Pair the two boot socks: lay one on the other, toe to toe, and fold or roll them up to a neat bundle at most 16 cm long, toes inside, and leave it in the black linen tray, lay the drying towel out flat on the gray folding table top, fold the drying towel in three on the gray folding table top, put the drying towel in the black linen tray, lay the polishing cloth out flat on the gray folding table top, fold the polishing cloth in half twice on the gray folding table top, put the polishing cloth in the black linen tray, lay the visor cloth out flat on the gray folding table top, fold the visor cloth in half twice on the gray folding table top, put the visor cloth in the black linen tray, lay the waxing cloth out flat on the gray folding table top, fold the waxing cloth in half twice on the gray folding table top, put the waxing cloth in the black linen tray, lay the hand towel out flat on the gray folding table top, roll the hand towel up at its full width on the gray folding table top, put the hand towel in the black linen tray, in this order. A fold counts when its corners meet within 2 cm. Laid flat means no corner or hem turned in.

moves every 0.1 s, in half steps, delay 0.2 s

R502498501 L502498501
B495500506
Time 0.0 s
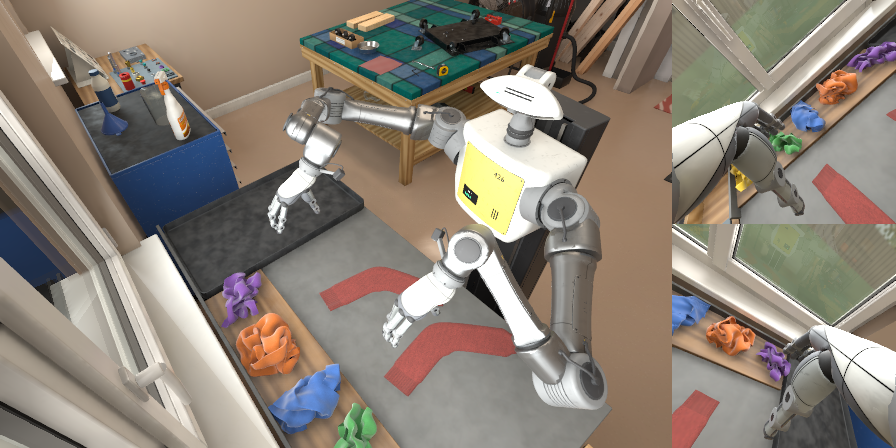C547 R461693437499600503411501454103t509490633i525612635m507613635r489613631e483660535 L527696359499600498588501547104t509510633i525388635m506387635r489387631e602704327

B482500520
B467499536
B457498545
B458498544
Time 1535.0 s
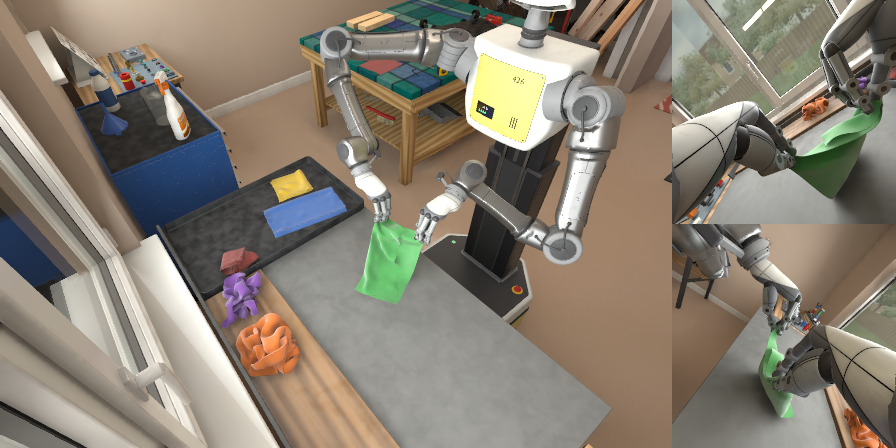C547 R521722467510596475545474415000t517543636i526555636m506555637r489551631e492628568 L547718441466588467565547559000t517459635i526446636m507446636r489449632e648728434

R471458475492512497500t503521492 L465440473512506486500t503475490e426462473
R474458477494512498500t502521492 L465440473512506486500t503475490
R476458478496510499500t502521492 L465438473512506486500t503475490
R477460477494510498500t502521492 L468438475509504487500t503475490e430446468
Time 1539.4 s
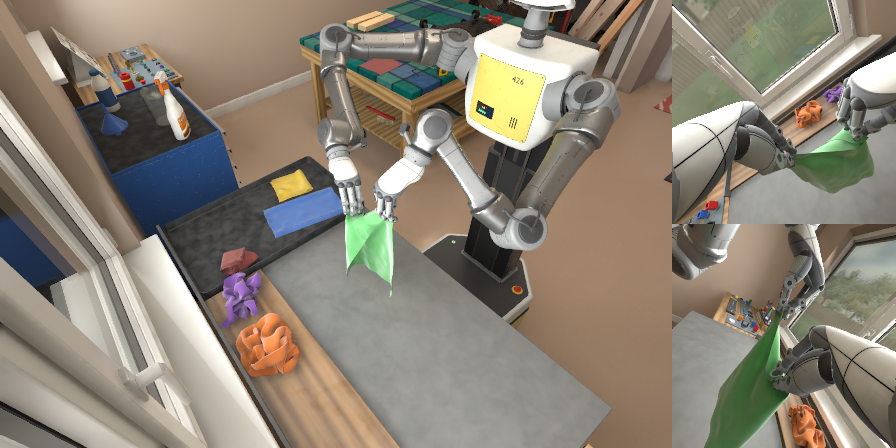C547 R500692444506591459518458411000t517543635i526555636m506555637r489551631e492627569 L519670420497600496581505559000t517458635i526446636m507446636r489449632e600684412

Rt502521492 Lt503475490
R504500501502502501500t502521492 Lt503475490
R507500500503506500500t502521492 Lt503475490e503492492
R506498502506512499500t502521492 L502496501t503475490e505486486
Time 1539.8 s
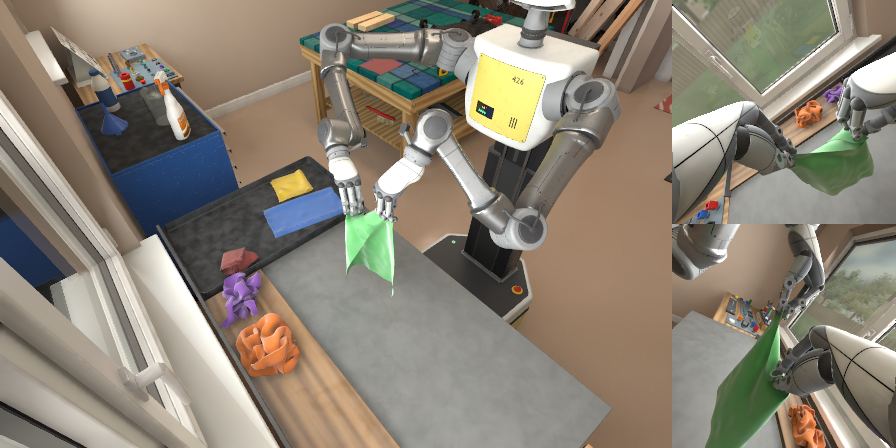C547 R500692444506591459518458411000t517543635i526555636m506555637r489551631e492627569 L519670420497600496581505559000t517458635i526446636m507446636r489449632e600684412

R503496502507520500500t502521492 L502494501t503475490e503482485
R503496502510528500500t502521492 L502494501t503475490e503482485
R503496502511532498500t502521492e500562500 L503494500501500498500t503475490e505482486
R500496503511532498500t502521492 L503494500t503475490e505482486
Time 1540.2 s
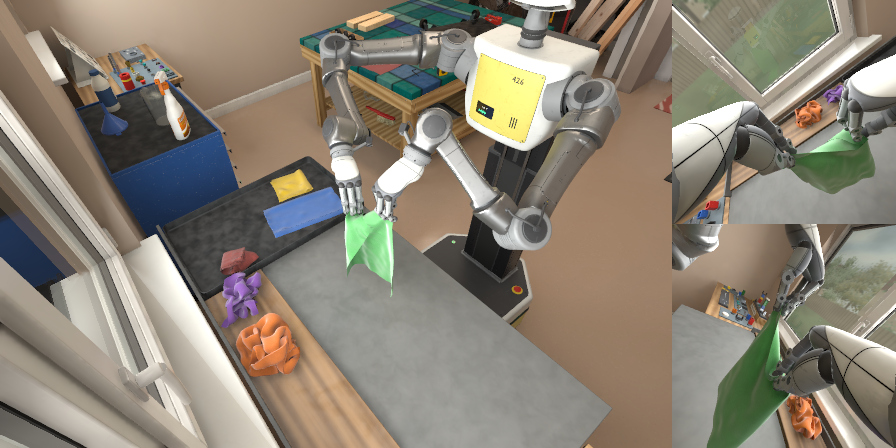C547 R500692444502593463507463407000t517543635i526555636m506555637r489551631e491635572 L519670420497600496580505559000t517458635i526446636m507446636r489449632e601681410

R500496503510530500500t502521492 L503494500t503475490e505484486
R503498502512530501500t502521492 L503494500t503475490e505484486
R502496501512530501500t502521492 L503492500t503475490e505482486
R502496501511532498500t502521492 L504494501503500500500t503475490e506482487
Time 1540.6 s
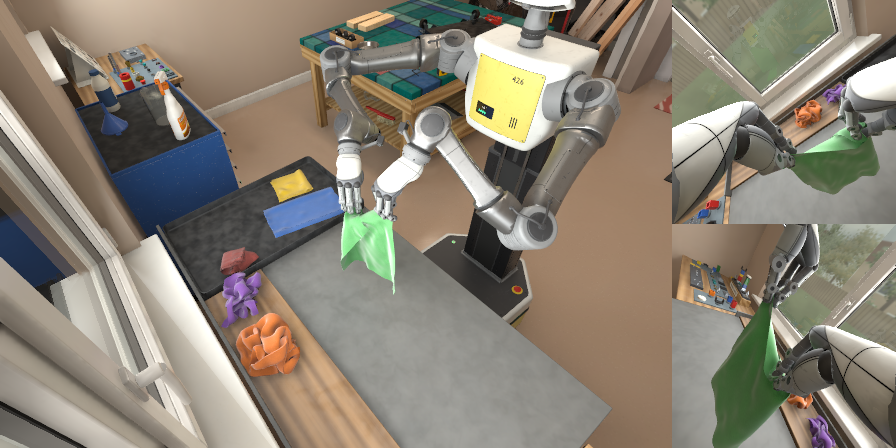C547 R500691445496596471486470406000t517543635i526555636m506555637r489551631e491645572 L519669420498600496580504559000t517458635i527446636m507446636r489449632e602678407

R502496501511532498500t502521492 L506494499t503475490e508482486
R500496503513530499500t502521492 L504492498t503475490
R500498503511530498500t502521492 Lt503475490e505482486
R500498503511530495500t502521492 L503492500t503476490e506478485
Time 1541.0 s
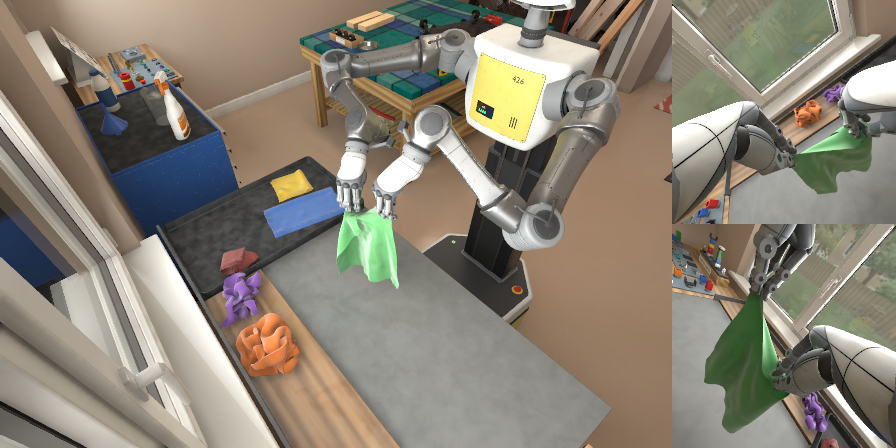C547 R500691445492598480463478409000t517543635i526555636m506555637r489551631e491645567 L519668420498600497580503559000t517458635i527446636m507446636r489449632e603674404

R499498502509530491500t502521492 L503490500t503476490e505478486
R498496503505530489500t502521492 L504490501t503476490e505478489
R497498505504530488500t502521492 Lt503475490e505478489
R498498506504530488500t502521492 L503492500500500500500t503475490e505480489
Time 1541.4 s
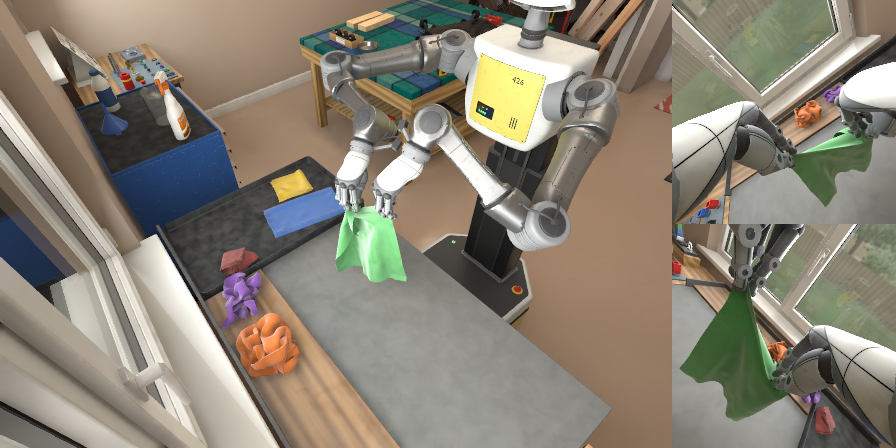C547 R499690446494599488444486418000t517544635i526555636m506555637r489551631e492644561 L519668420498600497580503559000t517458635i527446636m507446636r489449632e604671401

R498500506504530488500t502521492 L503492500501500498500t503475490e505478486
R498498506504530488500t502521492 Lt503475490e506478487
R499496504504528488500t502521492 L504492498t503475490e505480489
R499496504504528488500t502521492 L504490498t503475490e507478490
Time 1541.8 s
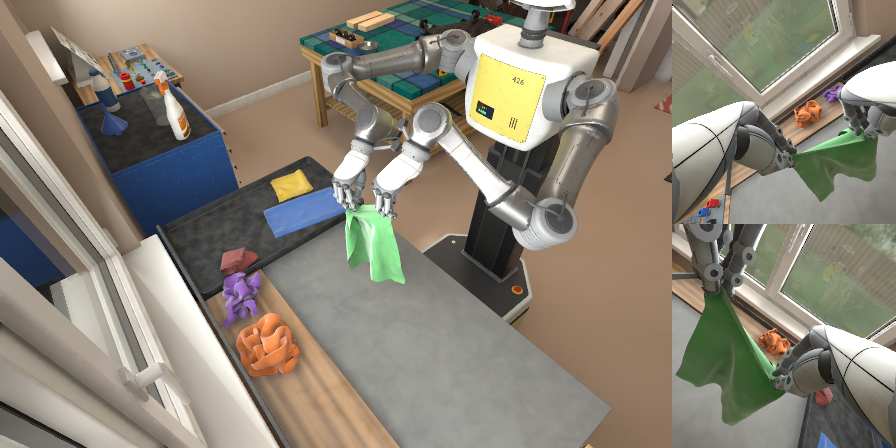C547 R499690446501599490426494433000t517544635i526555636m506555637r489551631e492644557 L519667420499600498580502559000t517458635i527446636m507446636r489449632e605667399

R498498506504530488500t502521492 L506492499t503475490e507480490
R497496505504530488500t502521492 L504492501t503475490e507480490
R498500506503530485500t502521492 Lt503475490e504480491
R498498506503530485500t502521492 L502492497t503475490e504478491
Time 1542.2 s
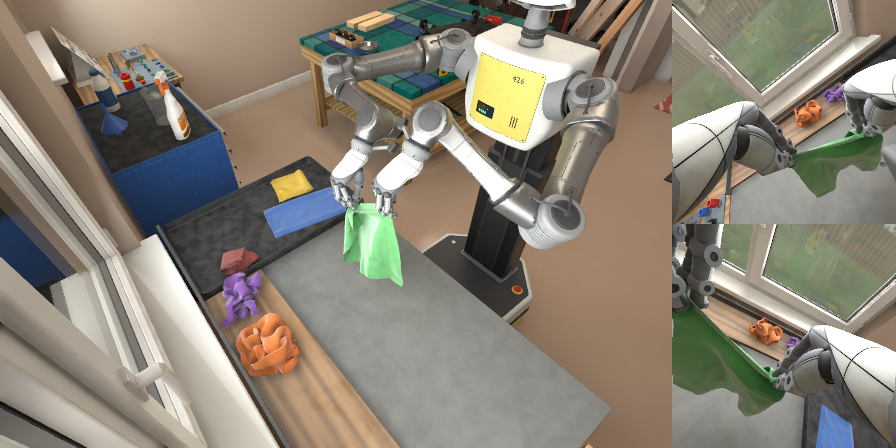C547 R499689447509599491413503450000t517544635i526556636m506555637r489551631e493643553 L519666420499600498580502559000t517458635i527446636m507446636r489449632e607662397

R498498506504530488500t502521492 L502492497t503475490e504478491
R498498506504528488500t502521492 L504490498501500498500t503475490e506476492
R499498504502524490500t502521492 Lt503475490e505476493
R499498504503518492500t502521492 L503492500t503475490
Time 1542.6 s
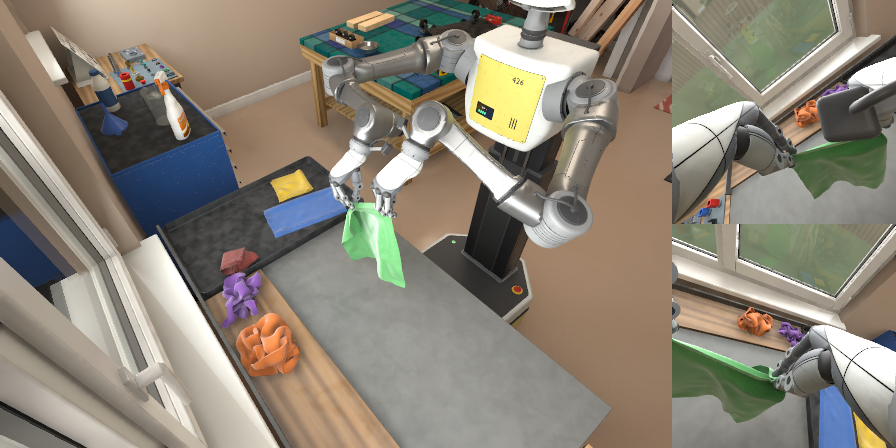C547 R499688447517598490405513470000t517544635i526556636m506555637r489551631e493643550 L519666420499600498580502559000t517458635i527446636m507446636r489449632e608658395

Rt502521492 Lt503475490e502490497
R499500504t502521492 Lt503475490
Rt502521492 Lt503475490
Rt502521492 Lt503475490
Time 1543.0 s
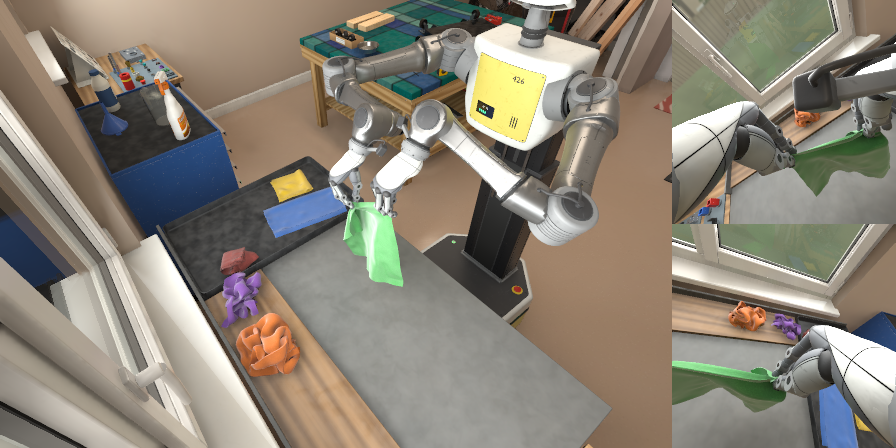C547 R499688447521597489404518480000t517544635i526556636m506555637r489551631e494642548 L518666419500600499580501559000t517458635i527446636m507446636r489449632e609655394

Rt502521492 Lt503475490
Rt502521492 Lt503475490
Rt502521492 Lt503475490
Rt502521492 Lt503475490
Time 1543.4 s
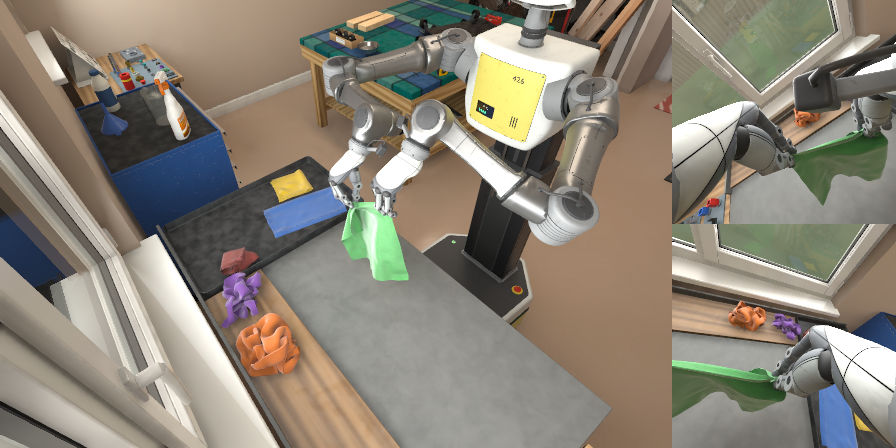C547 R499688447521597489404518480000t517544635i526556636m506555637r489551631e494642548 L518666420500600499580501559000t517458635i527446636m507446636r489449632e609655393

Rt502521492 Lt503475490
Rt502521492 Lt503475490
Rt502521492 Lt503475490
Rt502521492 Lt503475490
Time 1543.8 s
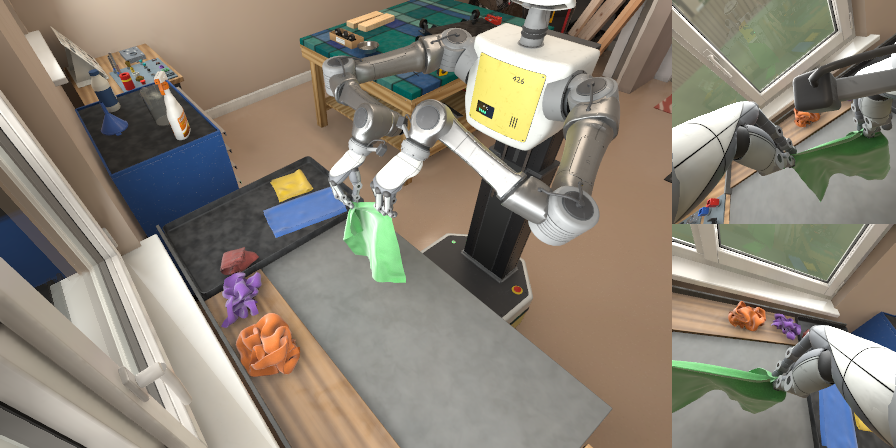C547 R499688447521597489404518480000t517544635i526556636m506555637r489551631e494642548 L518666420500600499580501559000t517458635i527446636m507446636r489449632e609655393

Rt502521492 Lt503475490
Rt502521492 Lt503475490
Rt502521492 Lt503475490
Rt502521492 Lt503475490
